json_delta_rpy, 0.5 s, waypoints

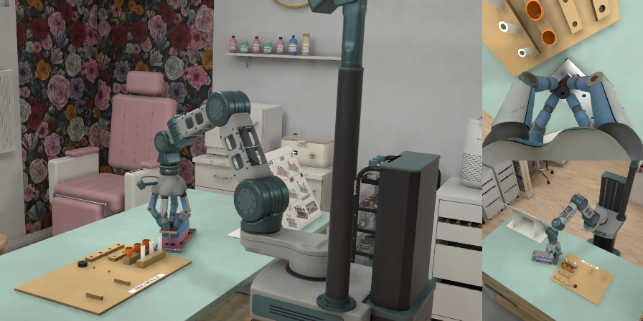R 607 -103 942, 0 0 -100, 33 -94 0, 28, tips 0 -24 157, 24 0 157, 0 23 157, -24 0 157. Base. Camera -502 1385 1522, 49 -85 -20, -86 -50 3

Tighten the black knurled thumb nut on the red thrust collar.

{"arm": {"position": {"x": -0.1, "y": -0.4, "z": 0.1}, "rotation": {"roll": 0.3, "pitch": 0.0, "yaw": 64.3}, "grip": 0.18, "thumb": {"thumb_x": 0.0, "thumb_y": 0.2, "thumb_z": -0.1}, "index": {"index_x": 1.0, "index_y": 0.0, "index_z": 0.0}, "middle": {"middle_x": 0.0, "middle_y": 1.9, "middle_z": 0.0}, "ring": {"ring_x": -1.0, "ring_y": 0.0, "ring_z": 0.0}}}
